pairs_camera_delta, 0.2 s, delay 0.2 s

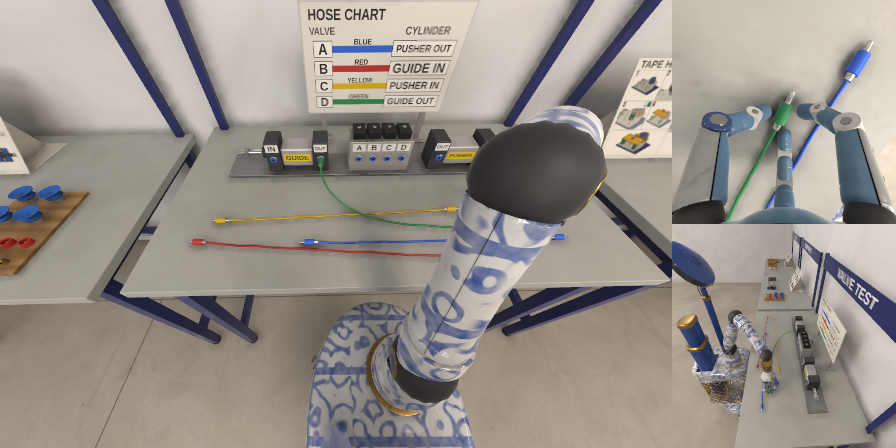R 491 -3 619, 33 53 78, 3 82 -57, 30, tips 0 -25 146, 22 13 147, -16 10 143. Base. Head 0 53. Camera 505, 0 -61 -79

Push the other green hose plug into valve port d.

position x=+1 y=+5 z=+6 rotation rx=+0.0 ry=+0.0 rz=+0.0 grip=-6 thumb thumb_x=+0 thumb_y=+5 thumb_z=+0 index index_x=-6 index_y=-4 index_z=+0 middle middle_x=-2 middle_y=+0 middle_z=+3 | base forward=+0 left=+0 turn_left=+0.0
